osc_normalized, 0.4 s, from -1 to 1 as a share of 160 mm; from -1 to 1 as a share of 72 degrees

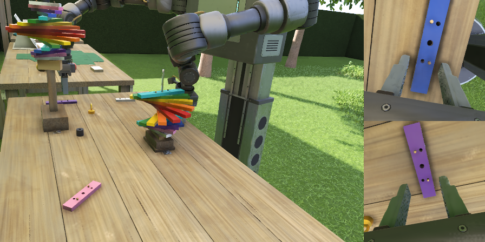R 499 -506 62, 0 0 -100, -26 -97 0, 42. L 220 -73 18, -7 -24 -97, -96 28 0, 42. Base. Camera 952 721 427, -64 -68 -36, -74 66 9

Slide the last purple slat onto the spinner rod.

[0.000, 0.000, 0.000, 0.000, 0.000, 0.000, 0.24, 0.003, -0.001, -0.002, -0.002, 0.002, 0.000, 0.97, 0.000, 0.000, 0.000]
